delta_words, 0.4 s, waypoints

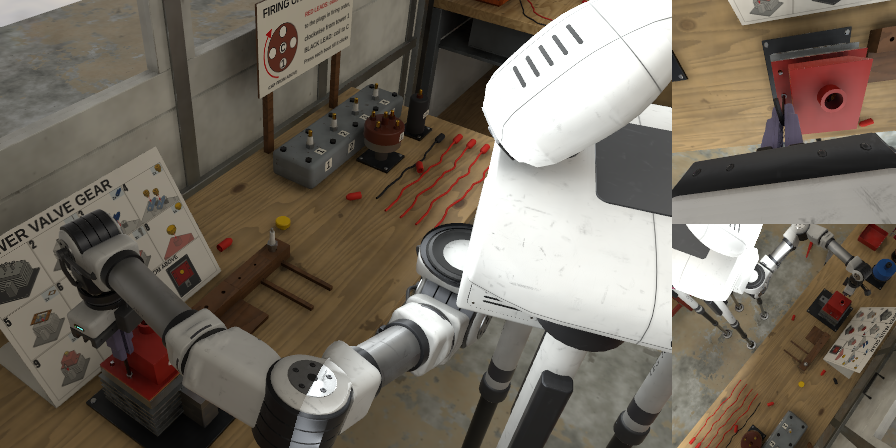R -288 770 595, 1 100 0, 47 0 88, 4. Base. Camera 957, 3 64 76, 100 -5 0

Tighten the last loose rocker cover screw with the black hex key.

R left 1 down 1 cw 13 close 4 B500500500
